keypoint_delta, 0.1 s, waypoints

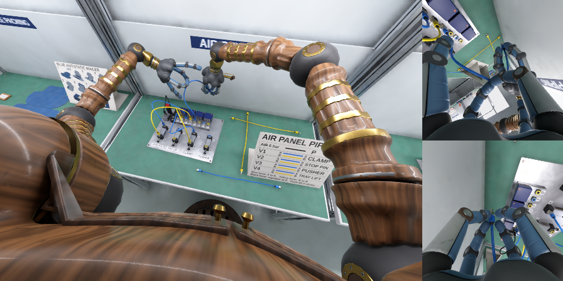R -7 636 747, -15 96 24, -78 3 -63, 20, tips 0 -19 179, 22 0 180, 0 21 180, -22 0 180. L -130 551 700, 81 58 -7, 4 6 100, 0, tips 0 8 163, 115 1 177, -1 -10 164, -116 0 177. Base. Camera 869, 0 86 50, 100 0 0

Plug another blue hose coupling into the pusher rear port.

R500500500485500487516499512t500512495i484500493m499482492r516500493 L500500500500500505500500496t500482484i500500500m502527474r500500500 B500500500
